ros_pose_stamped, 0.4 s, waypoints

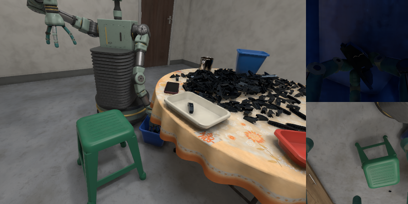R 471 -170 775, 0 0 -100, 0 100 0, 142, tips 0 -82 147, 71 41 147, -71 41 147. L 234 405 45, -13 20 -97, 61 -76 -24, 22, tips 0 28 147, 9 -10 142, -10 -10 142. Camera 1227 538 900, -86 -15 -48, -21 98 5
right_pose: {position: {x: 0.4705, y: -0.1703, z: 0.7747}, orientation: {x: 0.000, y: -1.000, z: 0.000, w: 0.001}}
right_gripper: {position: 0.1421}
right_thumb: {thumb_x: 0.0000, thumb_y: -0.0818, thumb_z: 0.1467}
right_index: {index_x: 0.0707, index_y: 0.0408, index_z: 0.1467}
right_middle: {middle_x: -0.0707, middle_y: 0.0408, middle_z: 0.1467}
left_pose: {position: {x: 0.2342, y: 0.4046, z: 0.0453}, orientation: {x: -0.937, y: -0.328, z: 0.029, w: 0.119}}
left_gripper: {position: 0.0217}
left_thumb: {thumb_x: 0.0000, thumb_y: 0.0284, thumb_z: 0.1465}
left_index: {index_x: 0.0094, index_y: -0.0102, index_z: 0.1419}
left_middle: {middle_x: -0.0102, middle_y: -0.0100, middle_z: 0.1420}

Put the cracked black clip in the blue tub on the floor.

right_pose: {position: {x: 0.4706, y: -0.1703, z: 0.7747}, orientation: {x: 0.000, y: -1.000, z: 0.000, w: 0.001}}
left_pose: {position: {x: 0.2247, y: 0.4080, z: 0.0277}, orientation: {x: -0.937, y: -0.328, z: 0.026, w: 0.118}}
left_gripper: {position: 0.0067}
left_thumb: {thumb_x: 0.0000, thumb_y: 0.0080, thumb_z: 0.1377}
left_index: {index_x: 0.0122, index_y: 0.0029, index_z: 0.1397}
left_middle: {middle_x: -0.0139, middle_y: 0.0020, middle_z: 0.1401}
